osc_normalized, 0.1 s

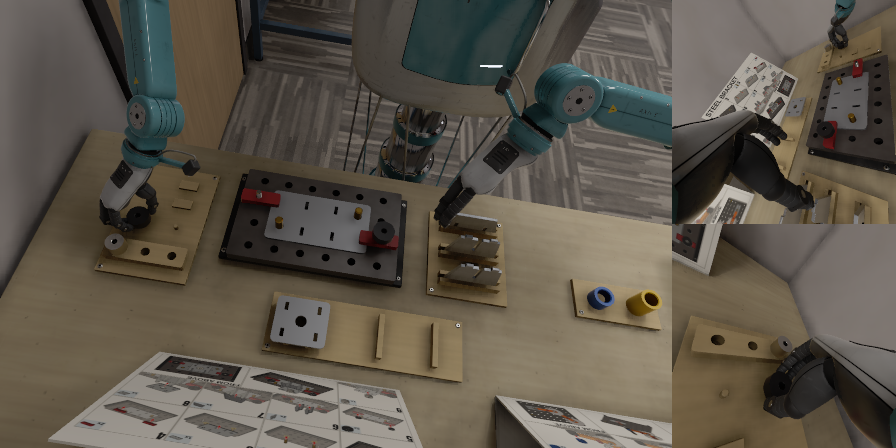R 386 -546 35, 0 0 -100, 76 -65 0, 36, tips 15 20 125, 21 71 126, 4 71 126. L 347 32 198, 0 0 -100, -76 65 0, 83, tips 15 2 125, 24 -96 125, 7 -96 125. Base. Camera 766 -187 800, -49 2 -87, -12 99 10

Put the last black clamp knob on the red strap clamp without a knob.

[0.000, 0.000, 0.000, 0.000, 0.000, 0.000, 0.62, 0.012, 0.082, -0.037, -0.006, -0.056, -0.019, 0.000, -0.029, -0.007, 0.000, 0.000, 0.000, 0.000, 0.000, 0.000, -0.73, 0.000, 0.000, 0.000, 0.000, 0.000, 0.000, 0.000, 0.000, 0.000, 0.000, 0.000, 0.000]
